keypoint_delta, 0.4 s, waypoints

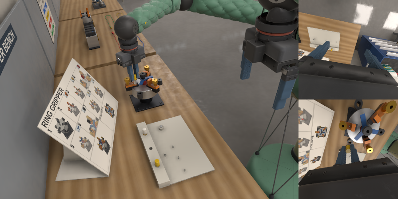R -114 502 826, 0 100 0, 76 0 65, 15. L 216 311 418, 0 100 0, 24 0 -97, 110. Camera 686, -6 61 79, 99 10 0

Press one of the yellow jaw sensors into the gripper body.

R477499607514501508488501493 L500500501499499500499500500
